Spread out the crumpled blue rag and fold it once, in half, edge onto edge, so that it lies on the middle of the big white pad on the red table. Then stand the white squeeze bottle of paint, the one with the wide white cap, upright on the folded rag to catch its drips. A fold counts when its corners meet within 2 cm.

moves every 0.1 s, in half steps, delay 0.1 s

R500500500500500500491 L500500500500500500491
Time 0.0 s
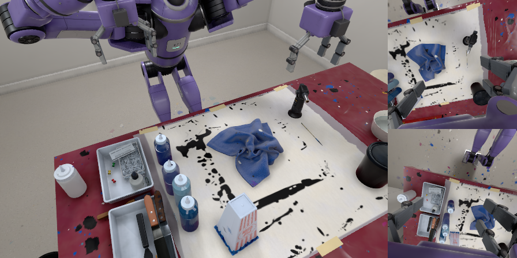C546 R449594411500600500591500541128e376573424 L582604410500600500591500541128e595559491

R506504499500510500500 L498504502500498500500
R515510497500528500473 L495508503500494500473
R526518496500550500500 L491514504500490500500
R536524496500568500465 L488520506500484500461
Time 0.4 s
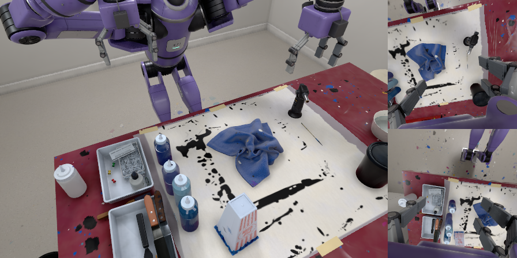C546 R452596411500600500598500521103e378573422 L581605410500600500589500545108e595559492

R542528495500578500500 L486524507500482500500
R545530494500580500483e525494481 L484524507500482500481
R545530494500580500500 L484524507500480500500
R543530493500582498481 L484524509500480502481
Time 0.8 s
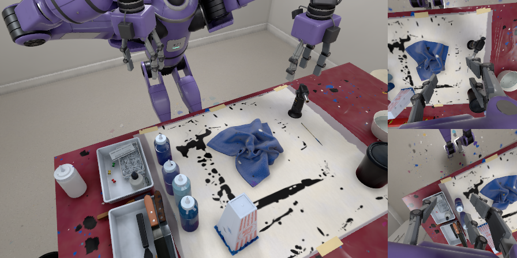C546 R462603410499600500593501462070e384572417 L578611412501600500582499557069e597560493

R543532493500582498500 L484524507500482502500
R545532494500582500488 L484526507500482500488
R545532494500582500500e531494482 L484526507500480500500
R545534494498582500495e528492486 L486526509500480500496
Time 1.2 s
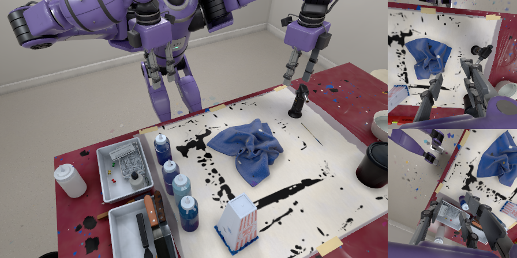C546 R470609408499600501559501420050e389572413 L575616413500600500574500567049e597561494

R545534494498582500500 L484526509500480500500
R544534496500582498500 L484528509502480502500
R545534494500582498500 L486528507502480502500e501498504
R545534494500582500500 L484528507500480500500
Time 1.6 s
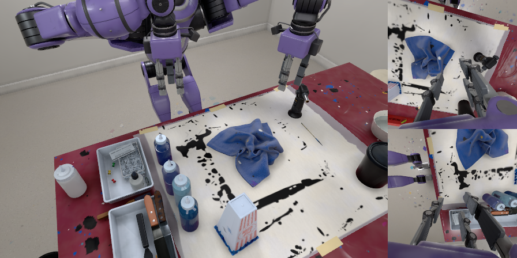C546 R481618407500600501494501400046e399571409 L571623415500600500561500579047e598562495

R545532494498580500500 L482526508500480500500
R546532494498580498500e536494488 L484528509500478500500
R547530492500582498500 L484530507500478500500
R547530492500582500500 L484530507500480500500
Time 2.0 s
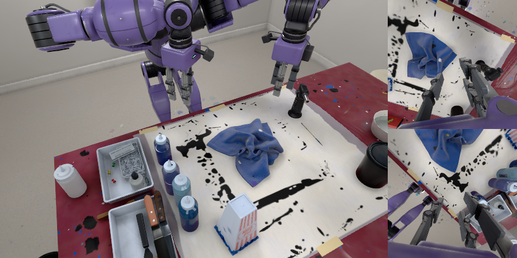C546 R491624405500600500437500422046e407571405 L567629416500600500548500588047e598563495

R546532494500582500500 L484530509500480500500
R548534495498582500500e544500487 L484528509500478502500
R546538494498582500500e545498490 L482530508500478502500
R546544494498582500500e543502489 L484534509500478500500
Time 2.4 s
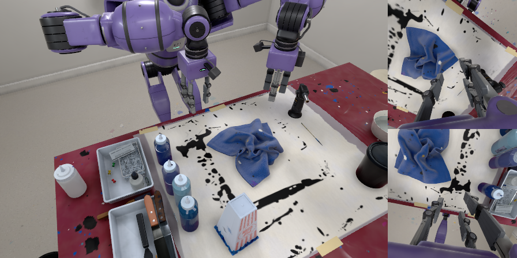C546 R502632404499600500404500473046e418571402 L563635418500600500533500595047e599564494

R545552494500582498500e542508489 L484538507500476500500
R541564493500580498500e542514489 L486540507500476500500
R534578494498574500500 L487540505500478500500
R528590496498562500500 L488538506500480500500
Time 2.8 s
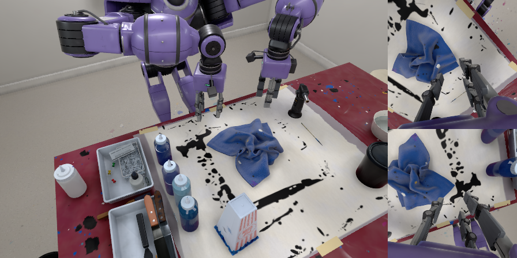C546 R511646403499600500405499532046e427574400 L560644420500600500515500599047e599565493

R521586499500548498500 L493532505500482500500
R513572499500534498500 L495526503500486502500
R509552498498522500500 L496518501500492500500
R506538499498514500500 L498512500500494500500
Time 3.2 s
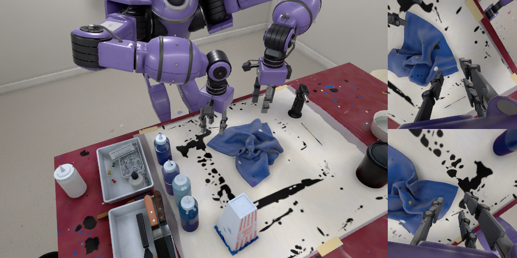C546 R514662402500600500418500557046e433581397 L559650420500600500505500600047e599567491

R504524501500508498500 L498506500
hold
hold
R500498500500500500500
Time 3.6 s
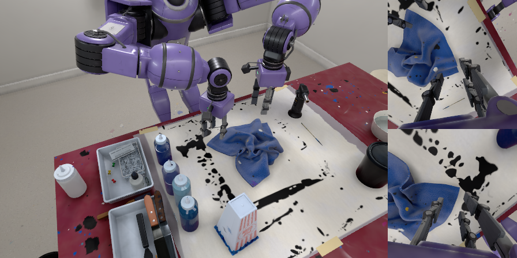C546 R515665402500600500420500560046e433582397 L559651420500600500503500600047e599567491

hold
R500510502e504496501
R498524508 Le498492502
R498536510
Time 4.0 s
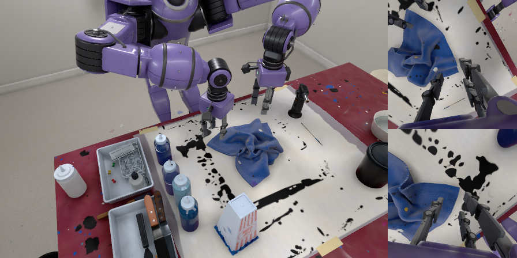C546 R515668403500600500420500560046e434582397 L559651420500600500503500600047e599567491

R499540506
R500536502
R500524500
R500512500
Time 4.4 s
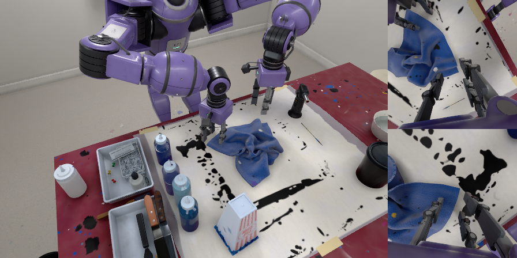C546 R515674404500600500420500560046e435586396 L559651420500600500503500600047e599566491

hold
hold
R500508502502500502477
R500510502
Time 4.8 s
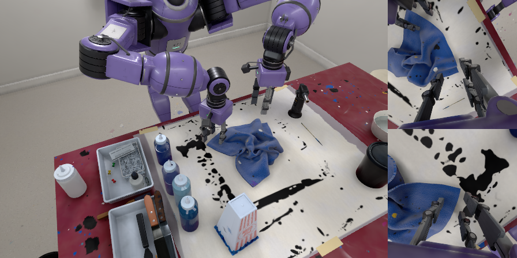C546 R515674404501600499420501560046e435586396 L559651420500600500503500600047e599566491

R498510502502500502460
R497512503502500502460
R495512503502500502460
hold
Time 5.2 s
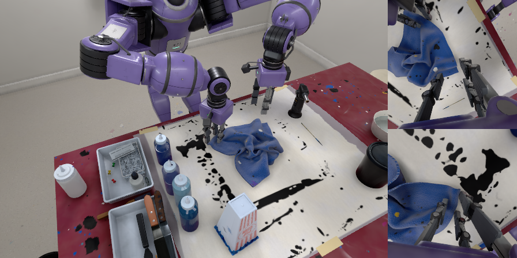C546 R515675404501600499420501561004e435586396 L559651420500600500503500600047e599567491

R496510501
L500502500
L500506500500498500500
R496504501 L500512500500496500500
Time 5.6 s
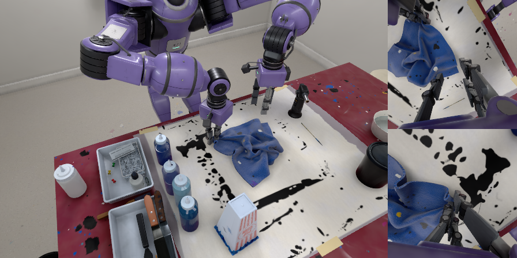C546 R515675404501600499420501560000e435586396 L559651420500600500503500600047e599567491

R498500502 L500516500500494500500
R498486502 L500522502500492500500
R500470500 L500526502500490500500
R501454496500506500500 L500528502500490500500
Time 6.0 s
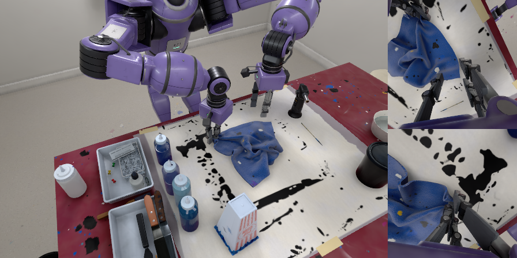C546 R515672404500600500420500560000e434585396 L559656421500600500497500600047e599568490

R499446494500514500500 L500526502500490500500
R500438492500518500500 L498524502500490500500
R500436492502520500500 L498522502500492500500
R501448494502516500500e498472508 L500516502500494500500
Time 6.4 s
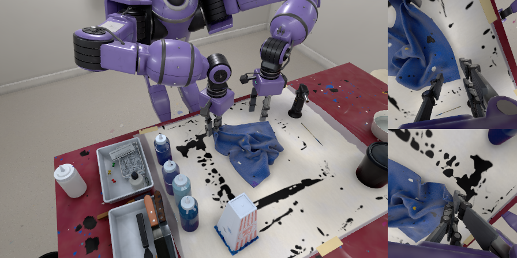C546 R515659402500600500428500570000e432579398 L558661421500600500490500599047e599570489

R501466496500510500500e501478506 L500510500
R500484498 L500506500
R500494498500502500500 L500502500
hold
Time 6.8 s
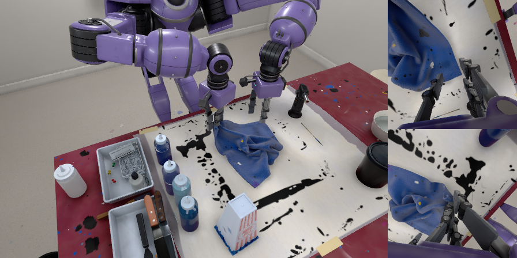C546 R515654402500600500432500573000e432576399 L558663421500600500488500599047e599571488

hold
hold
hold
L495508503500492500500
L493520505500484500500
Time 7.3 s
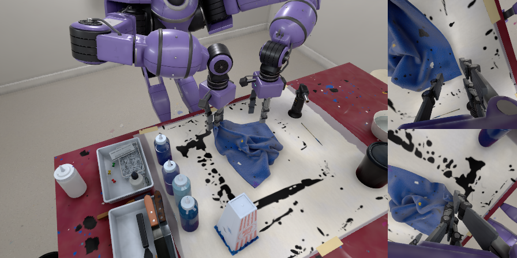C546 R515654402500600500432500573000e432576399 L558663421500600500486500599047e599571488

L490534508500478500500
L488542509500476500500e497508487
L490542508500480500500e497508487
L495536503498488500500e498510489
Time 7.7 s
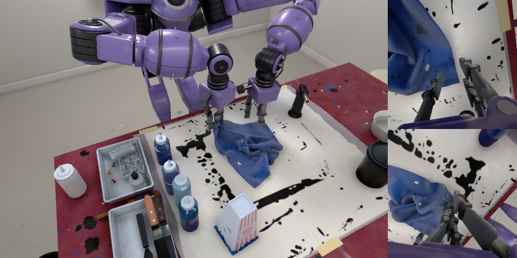C546 R515655402500600500432500573000e432576399 L556671423500600500470500596047e599573486

L498526502
L500518502
hold
L500508502
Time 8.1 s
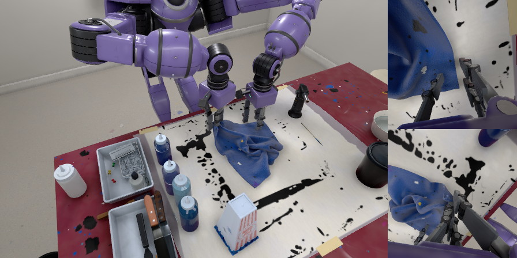C546 R515654402500600500432500573000e432576399 L555674423501600499468501595047e599574485

hold
hold
L500508502504500501476
R500500500
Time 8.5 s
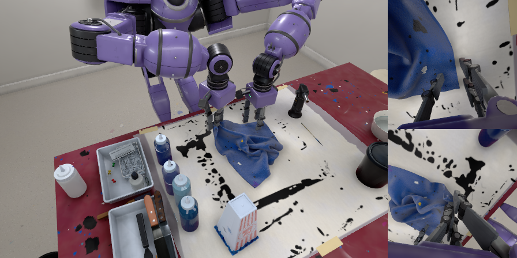C546 R515654402500600500432500573000e432576399 L555674423501600499468501595047e599574485

hold
hold
hold
hold
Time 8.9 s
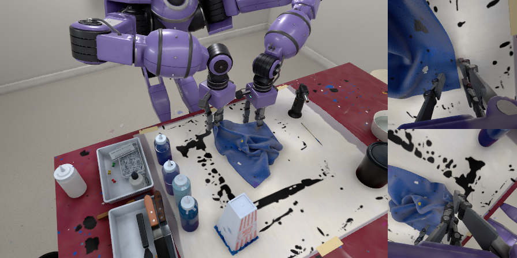C546 R515654402500600500432500573000e432576399 L555674423501600499468502595025e599574484

hold
hold
L501508504502500500490
L501510506502500500490
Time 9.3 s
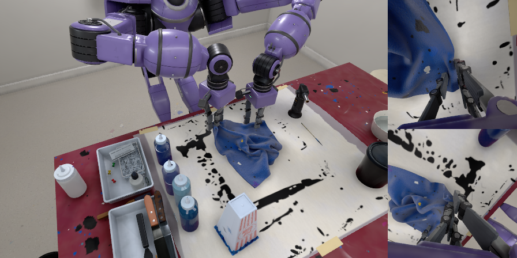C546 R515654402500600500432500573000e432576399 L555674423501600499468501595016e599574484

L501510506504500501492
L501510504504500501493
hold
L500508502502500500495
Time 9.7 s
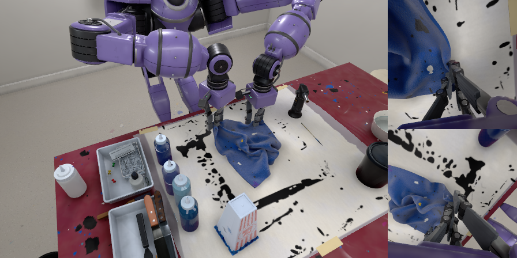C546 R515654402500600500432500573000e432576399 L555675423500600499468501595003e599574484

L499508504
L502504502
L502496502
L502484500
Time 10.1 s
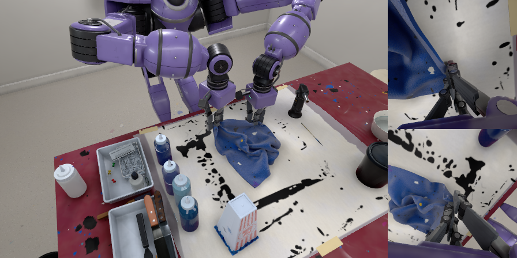C546 R515654402500600500432500573000e432576399 L555675423500600500468500595000e599574484

R500498498 L502468498
R504492491498502500500 L506444491498500500500
R508484481494506499500 L510426482494500499500e497466522
R513476470493510496500 L519414470493498496500
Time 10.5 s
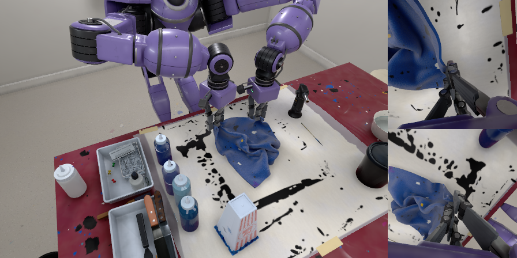C546 R516653400501600498433502575000e432575399 L557664421501600498468502595000e599570488

R515468460491514496500 L528412459491496496500
R520462447489520493500 L537418447489494495500
R526456438486524491500 L547428439487494495500
R528452432486526491500 L550438434485494494500e490482498
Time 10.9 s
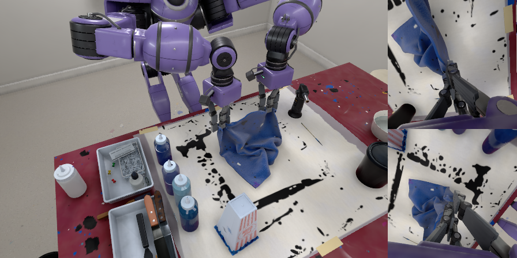C546 R520645389505599490445511583000e433573400 L565646410504599490464511593000e598565491

R529448429484526490500 L551442430483494492500
R529446427482522488500 L548440427481494492500
R529444427482516488500e517478508 L546438424479496491500
R529438427478508489500 L542434425477498491500
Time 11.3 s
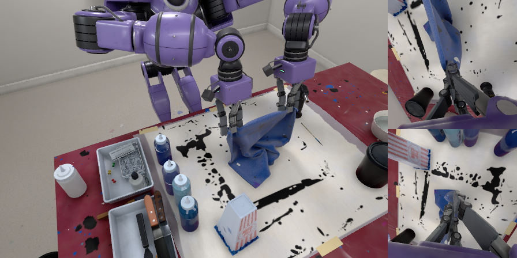C546 R527633373510597477460525588000e437569401 L575633394510597477462525589000e595562488

R529434429476502490500 L537430428476498488500
R528430431474500490500 L533428429472498487500
R527428428470500487500 L533426429470500487500e487482495
R526424430468500487500 L532426433471500485500
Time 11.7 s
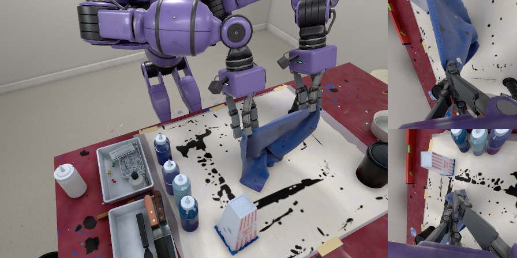C546 R533618358518590460464544582000e440565403 L582617379517590459464544582000e593560486

R525424434468500487500 L529424437471500485500
R523432444472502489500 L527436447472498487500
R519446455477502491500e508484508 L522450458477498491500
R512460466483500494500 L515464471483500492500
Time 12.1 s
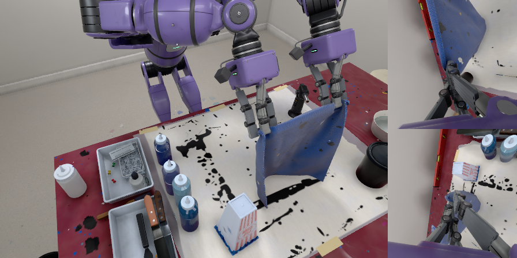C546 R538604347524580445468561573000e442563404 L587604368524580445468561573000e591558485

R505474477487500495500 L509474479487500493500
R503486488e499508496 L504486491493500496500
hold
R498502498
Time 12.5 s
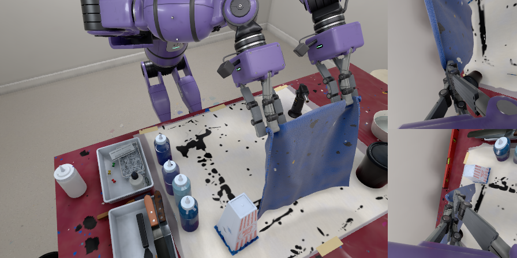C546 R540599343527575439470567568000e443562404 L589599364527575439470567568000e590557484

L502504500
hold
R496504499
hold
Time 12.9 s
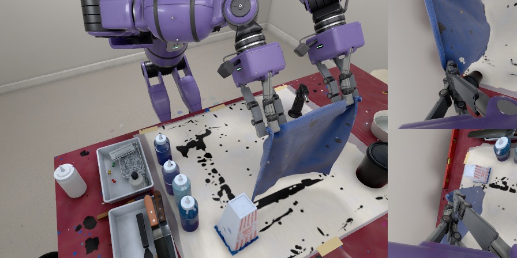C546 R540599343527574439470567568000e443562404 L589599364527574439470567568000e590557484

hold
R490518518505500503500 L493518521506500501500
R481536539511500507500 L484536542511500505500
R473550555517500508500 L476550558517500508500
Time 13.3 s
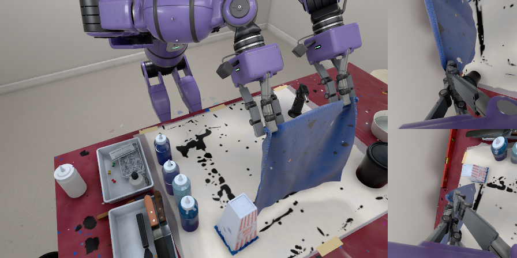C546 R539602347526577442469564571000e441562404 L587602368525577442469564571000e592558486

R466560566521500509500 L472560568521498509500
R465566570521500509500 L471568573523498509500
R465568570520500511500e478506497 L471570573521500509500
R467570571518500510500e480506497 L471570571519500508500
